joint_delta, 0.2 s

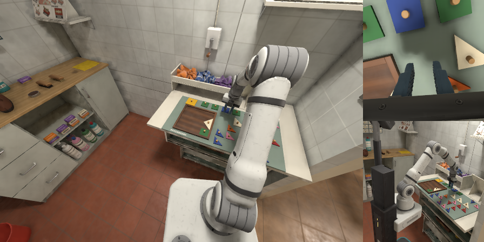R joints 12 34 97 0 49 15, 606 -113 77, 0 1 -100, -46 -89 0, 29. Torso joints 455. Base. Camera 1 156 662, 64 5 -76, 8 -100 0

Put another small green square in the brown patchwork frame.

R544558402494538405500 B500500500
